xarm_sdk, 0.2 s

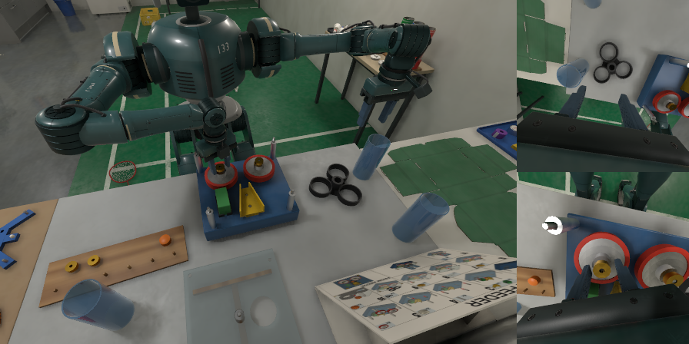R 308 -23 130, 0 0 -100, -34 94 0, 42. L 417 412 292, 0 0 -100, -7 -100 0, 60. Base. Camera 826 -76 693, -62 22 -76, 32 95 1
right.set_servo_cartesian([308.4, -23.2, 130.1, -179.8, 0.1, -159.9])
right.set_gripper_position(326)
left.set_servo_cartesian([416.6, 411.9, 292.3, 179.9, 0.0, -4.1])
left.set_gripper_position(461)
base.move(0.0, 0.0, 0.0)

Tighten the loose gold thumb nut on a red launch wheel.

right.set_servo_cartesian([308.0, -24.1, 131.1, -179.8, 0.1, -132.9])
left.set_servo_cartesian([416.7, 411.6, 292.1, 179.9, 0.0, -4.1])
